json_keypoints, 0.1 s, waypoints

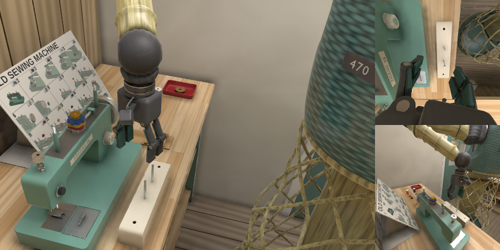R 426 -297 204, 0 0 -100, -53 85 0, 73. Base. Camera 634 264 694, -41 -70 -58, -89 45 9
{"arm": {"points": [426.7, -296.9, 324.1, 451.3, -337.0, 204.3, 401.5, -257.9, 204.0]}, "base": [0.0, 0.0, 0.000]}

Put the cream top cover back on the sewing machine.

{"arm": {"points": [417.2, -285.7, 304.4, 451.7, -320.9, 184.4, 382.2, -250.7, 184.5]}, "base": [0.0, -0.3, -0.001]}
